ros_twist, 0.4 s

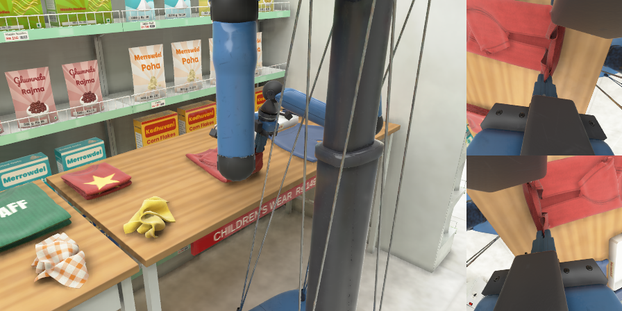R 322 -59 915, 22 9 -97, 97 -3 22, 4. L 324 60 914, 22 -9 -97, -98 -2 -22, 4. Base. Camera -702 770 1454, 75 -52 -40, -58 -82 -1

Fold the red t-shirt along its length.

right_twist: {linear: {x: 0.097, y: 0.000, z: 0.066}, angular: {x: 0.00, y: -0.02, z: 0.00}}
right_gripper: {position: 0.006}
left_twist: {linear: {x: 0.095, y: 0.000, z: 0.063}, angular: {x: 0.00, y: -0.03, z: 0.00}}
left_gripper: {position: 0.006}
cmd_vel: {linear: {x: 0.000, y: 0.000}, angular: {z: 0.000}}
